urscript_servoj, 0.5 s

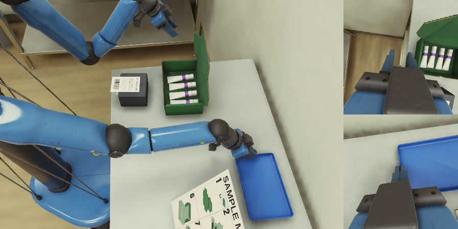R joints -4 42 49 -11 -50 5, 816 -198 903, 67 -10 -74, 0 -99 13, 3. L joints 16 17 123 8 -105 -13, 571 321 1044, 58 1 -82, -2 -100 -4, 34. Torso joints 679. Base. Camera 482 -560 1827, 5 51 -86, 100 -9 0
servoj([-0.0661, 0.7333, 0.8575, -0.1833, -0.8696, 0.0845]) # right
rq_move(247) # right
servoj([0.2732, 0.3022, 2.1385, 0.1472, -1.8355, -0.2255]) # left
rq_move(162) # left
set_torso([0.679])
set_base([0.000, 0.000, 0.0000])

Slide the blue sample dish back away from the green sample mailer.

servoj([0.0245, 0.8543, 0.6181, -0.1976, -0.7375, -0.0066]) # right
rq_move(242) # right
servoj([0.2722, 0.3031, 2.1375, 0.1461, -1.8357, -0.2251]) # left
set_base([0.000, 0.000, -0.0001])
